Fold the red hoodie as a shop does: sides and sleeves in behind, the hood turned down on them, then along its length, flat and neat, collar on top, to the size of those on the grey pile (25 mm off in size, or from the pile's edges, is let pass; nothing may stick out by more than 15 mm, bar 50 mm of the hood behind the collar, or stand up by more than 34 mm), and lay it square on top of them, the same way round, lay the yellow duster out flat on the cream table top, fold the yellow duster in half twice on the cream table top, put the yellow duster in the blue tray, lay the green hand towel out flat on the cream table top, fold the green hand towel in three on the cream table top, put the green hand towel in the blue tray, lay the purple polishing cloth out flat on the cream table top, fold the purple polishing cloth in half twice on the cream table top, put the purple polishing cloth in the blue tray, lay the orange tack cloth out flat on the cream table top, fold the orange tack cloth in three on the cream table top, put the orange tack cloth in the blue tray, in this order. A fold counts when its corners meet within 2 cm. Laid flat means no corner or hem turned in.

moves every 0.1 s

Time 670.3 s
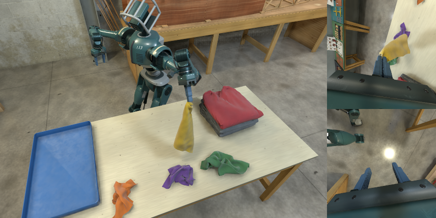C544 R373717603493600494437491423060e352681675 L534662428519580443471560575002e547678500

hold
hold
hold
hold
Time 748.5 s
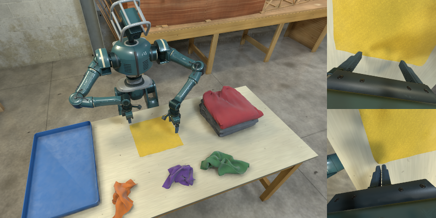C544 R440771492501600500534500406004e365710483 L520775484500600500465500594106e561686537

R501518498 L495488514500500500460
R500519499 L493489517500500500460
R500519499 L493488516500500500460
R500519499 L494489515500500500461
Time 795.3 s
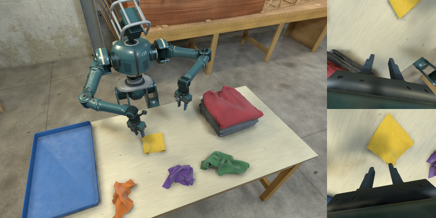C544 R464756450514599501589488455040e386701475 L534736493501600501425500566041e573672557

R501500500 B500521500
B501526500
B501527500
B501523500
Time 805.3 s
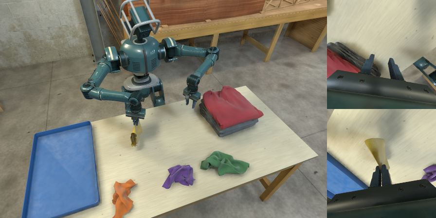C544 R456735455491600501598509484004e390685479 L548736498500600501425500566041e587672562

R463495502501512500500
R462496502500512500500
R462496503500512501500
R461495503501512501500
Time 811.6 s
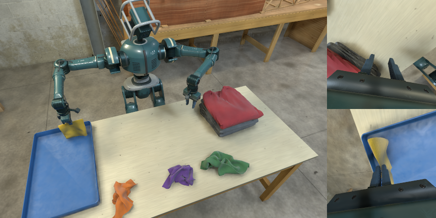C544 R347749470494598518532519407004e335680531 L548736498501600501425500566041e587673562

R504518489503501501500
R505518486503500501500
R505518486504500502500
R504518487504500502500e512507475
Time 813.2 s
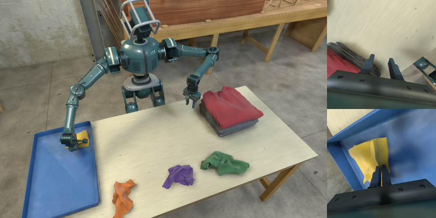C544 R354780449485588545528547416004e366700492 L548736498501600501425500566041e587673562

hold
hold
hold
R501494497495500499500
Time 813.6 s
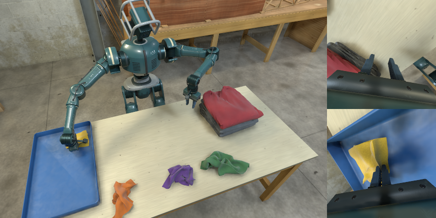C544 R354780448486589544528546416004e366700492 L548736498501600501425500566041e587673562

R503487494491500497500
R503484493489500496500
R503485493490500496500
R504491489492500497500
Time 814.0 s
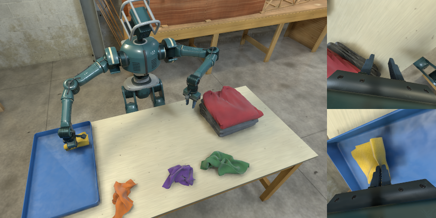C544 R355774445490595530530531410003e356694498 L548736498501600501425500566041e587673562

R504497486495500498500
R505500484496500499500
R505501484495500499500
R505501484495500499500
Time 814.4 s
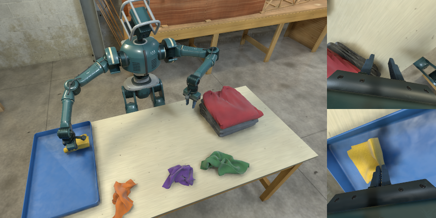C544 R358774438492597523531524408003e358694496 L548736498501600501425500566041e587673562

R504501484496500499500
R503501490
hold
R500500500499500500500
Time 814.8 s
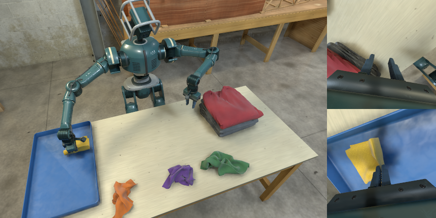C544 R359774435493598520531521407003e361695494 L548736498501600501425500566041e587673562

hold
hold
R498490507504500501500
R495481514508500502500
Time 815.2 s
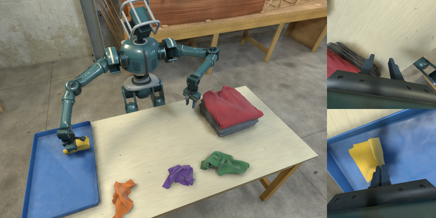C544 R358771437492597523531525408003e360694495 L548736498501600501425500566041e587673562

R494477517510500503500
R495477517510500503500
R496477517510500503500
R495477518510500503500
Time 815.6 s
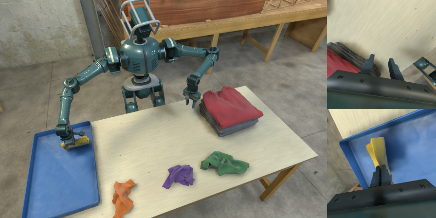C544 R356762443488593536530538412003e358691496 L548736498501600501425500566041e587673562

R493479521510500503500
R492480523511500503500
R491481525511500503500
R491481525511500503500
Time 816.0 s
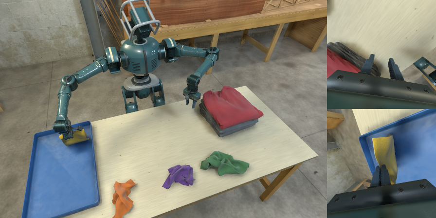C544 R352752455483584551527554420003e354688499 L548736498501600501425500566041e587673562

R492481525511500504500
R492482524511500504500e494493506
R492489525511500503500e495491504
R493498524510500502500e495491505
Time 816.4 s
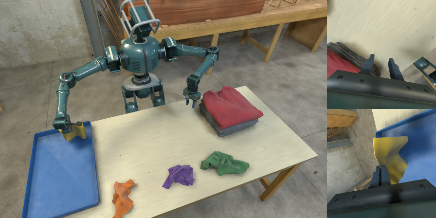C544 R348746466479574564524568430003e351685502 L548736498500600501425500566041e587672562

R493502525509500503500e495493505
R493501523508500503500e495493505
R496501514
R499500504502500500500
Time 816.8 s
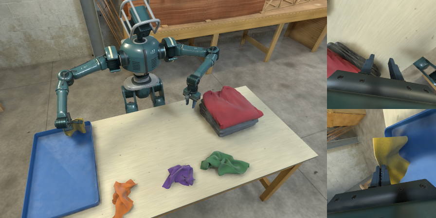C544 R346747473476567570522574437003e349682504 L548736498501600501425500566041e587672561

hold
R500500500
hold
hold
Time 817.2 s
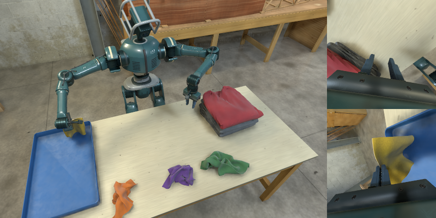C544 R346746473476567571522575437003e349682504 L548736498501600501425500566041e587672561

hold
hold
hold
hold
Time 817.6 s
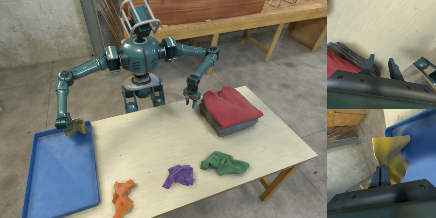C544 R346746473476567571522575437003e349682504 L548736498501600501425500566041e587672561

hold
hold
hold
hold
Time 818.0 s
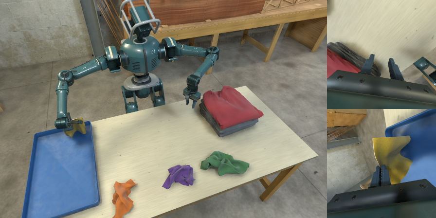C544 R346746473476567571522575437003e349682504 L548736498501600501425500566041e587672561

hold
hold
hold
hold
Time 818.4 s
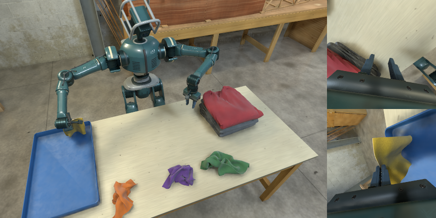C544 R346746473476567571522575437003e349682504 L548736498501600501425500566041e587672561

hold
hold
hold
hold
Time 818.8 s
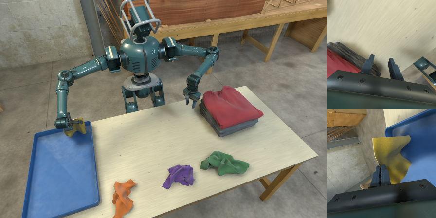C544 R346746473476567571522575437003e349682504 L548736498501600501425500566041e587672561

hold
hold
hold
hold
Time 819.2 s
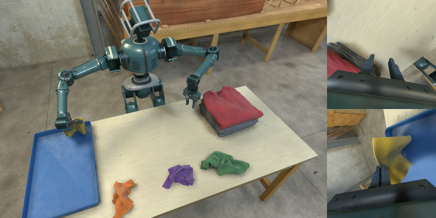C544 R346746473476567571522575437003e349682504 L548736498501600501425500566041e587672561

hold
hold
hold
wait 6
R498494506494500499500
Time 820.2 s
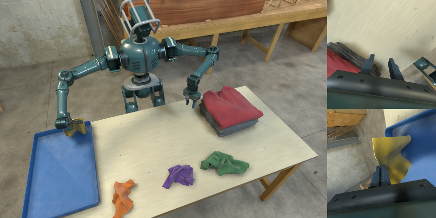C544 R346746474476567570522574436003e349682504 L548736498501600501425500566041e587672561

R496487512489501497500
R495485516487501496500
R495485515488500496500
R496485514488500496500
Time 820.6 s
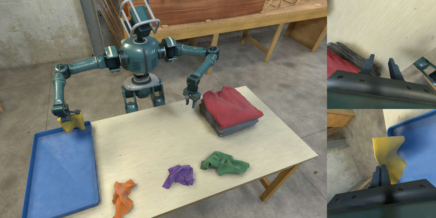C544 R343739480481581555526558423003e339680520 L548736498500600501425500566041e587672561

R496486514488501496500e485509539
R494492519488501496500
R493497523490500496500
R493499524490500496500
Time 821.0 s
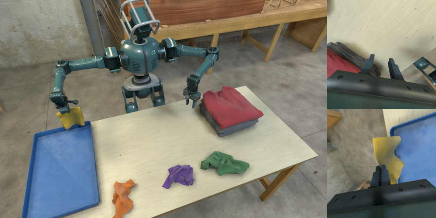C544 R341736489487591540529542414003e333684538 L548736498501600501425500566041e587672562

R492500524490500497500e495499544
R492500524490500497500e497492545
R493502524490500497500e500489545
R494509520492500497500e502491537
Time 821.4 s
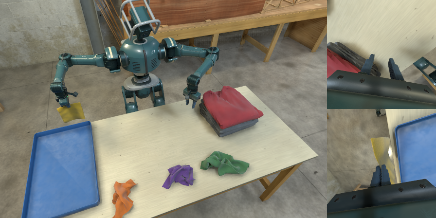C544 R337737500491597525531526408003e331682558 L548736498500600501425500566041e587672562

R495516513493500497500
R496522510495500498500
R497522507496500499500
R500519497499500500500
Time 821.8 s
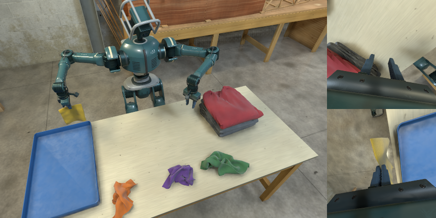C544 R336745503494598518531519407003e332681567 L548736498501600501425500566041e587672561

R504516487503500501500
R505514482505500502500
R505513482506500502500
R505512483506500502500
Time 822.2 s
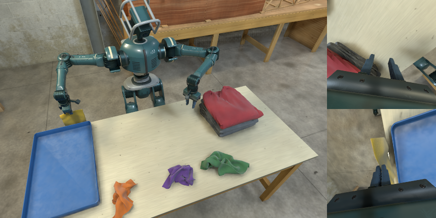C544 R338753496491596526531528409003e331681555 L548736498501600501425500566041e587672561

R505512482505500502500
R506512480506500502500
R507512479507500502500
R508513479507500502500
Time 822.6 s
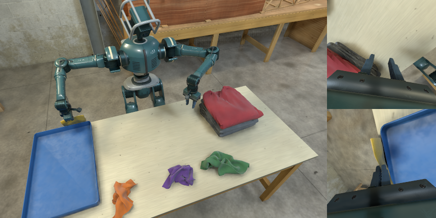C544 R341758487488593536530538412003e333681538 L548736498501600501425500566041e587672562

R507513479506500502500
R507512479506500503500
R507512479507500503500
R507513480506500502500
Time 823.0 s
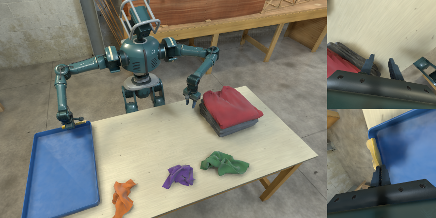C544 R344764478485588546528548417003e338682521 L548736498501600501425500566041e587672562

R507513481504500501500
R506513481504500501500
R505514480504500501500
R505514480504500502500
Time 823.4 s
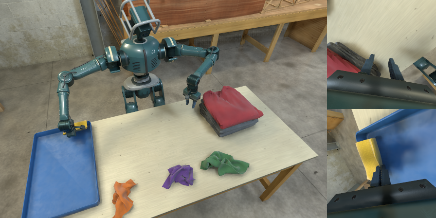C544 R347770469484584551527554420003e347686507 L548736498501600501425500566041e587672562

R505512480503499502500
R506511479502499501500
R507512479
R507513479501500500500
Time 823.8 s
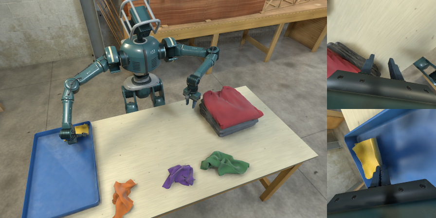C544 R350775460482582554526557422003e358692497 L548736498501600501425500566041e587672562

R508513479500500500500
R509511475496500499500
R509509472492500498500
R505505481493500499500
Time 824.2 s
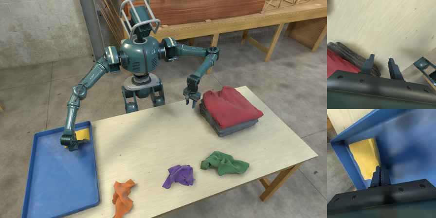C544 R354780449484586549527551419003e370699489 L548736498501600501425500566041e587672562

R501502494
hold
hold
R501500499499500499515
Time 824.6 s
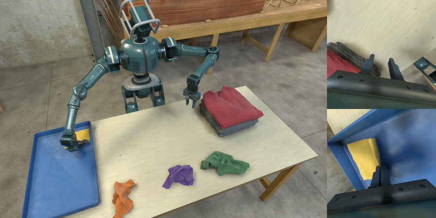C544 R354780449484587547527550418003e370699489 L548736498501600501425500566041e587672562

R501499498497500499500
R501499498496500499500
R501500499496499498500
R501499498497499498500
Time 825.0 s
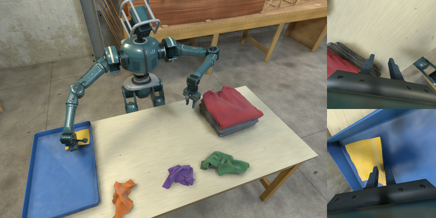C544 R354780448486589543529545415018e366697491 L548736498501600501425500566041e587672562

R501499497496500498500
R503500493493500498500
R503501490491500497500
R504501487490500496504
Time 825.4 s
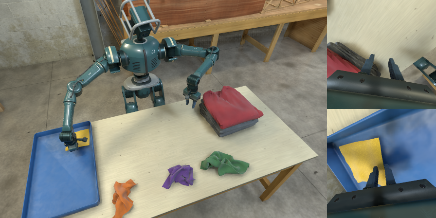C544 R356780444490594532531534411018e363694493 L548736498501600501425500566041e587672562

R503501487489500497500
R504501487489500497500
R504499488490500496507
R505487490491500497500e488487508
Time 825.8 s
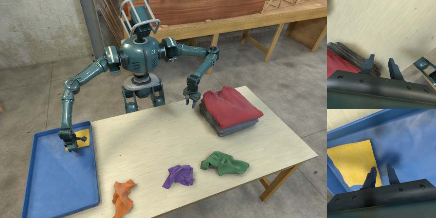C544 R357780439494598519532520407029e358693496 L548736498501600501425500566041e587672562

R505473493493500498500
R505467496495500498500
R506468497495500498510
R513472503496500498500
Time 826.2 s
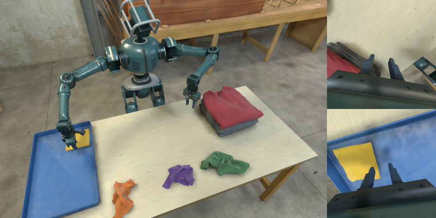C544 R360766437498600508533508406039e352685502 L548736498501600501425500566041e587672562

R519475510497501499500
R522477513498500499500
R522478513498500499500
R523479513498500499500
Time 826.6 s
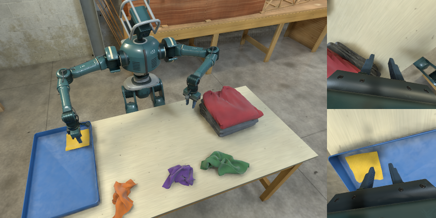C544 R370755443499600504532504405039e346682508 L548736498501600501425500566041e587672562

R523479513498500499500
R522479512498500499500
R520480510498500499500
R512488507
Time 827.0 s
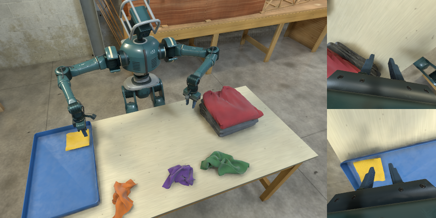C544 R379746448500600501533500405039e343680512 L548736498501600501425500566041e587672561

R504496502
R500500500500500500500
hold
R500500500
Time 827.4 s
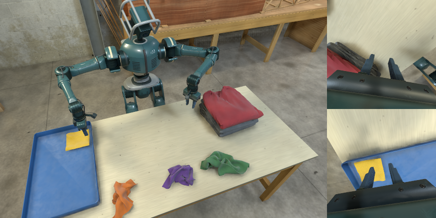C544 R379746448500600500533500405039e343680513 L548736498501600501425500566041e587672561

L501500499499499500510
L503502491496494500500
L505504482493490499500
L507504479492488499500
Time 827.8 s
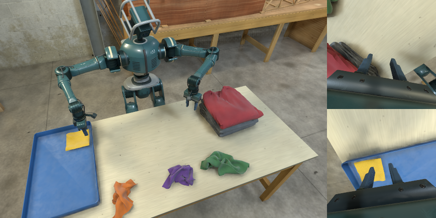C544 R379746448500600501533500405039e343680513 L550737493502600494418505557051e587672561

L508504478492487500500
L508503479491487500500
L507503479491487499500
L507503479491487499500
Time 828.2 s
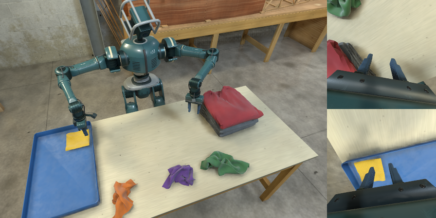C544 R379746448500600501533500405039e343680513 L554739484505598481408512538051e587674560

L507503479491487499500
L508503480492487499500
L509503479491487499500
L508503479491488499500
